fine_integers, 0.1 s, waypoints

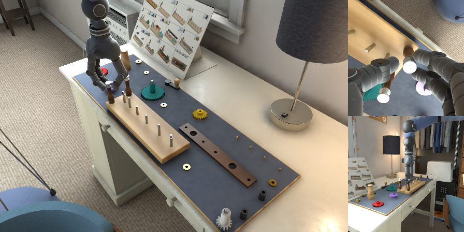R 575 -106 121, 0 0 -100, -70 71 0, 19, tips 0 -22 177, 15 20 178, -15 20 178. Base. Camera 402 -949 701, 33 67 -66, 89 -45 -1
57537,-10637,12118,11855,-29071,-21,1910,0,-2170,17683,1517,2010,17797,-1517,1970,17778,0,0,0

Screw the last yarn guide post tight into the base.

57485,-10688,12073,14856,-27657,-17,2003,0,-2265,17661,1517,2042,17784,-1517,1981,17773,2,3,5
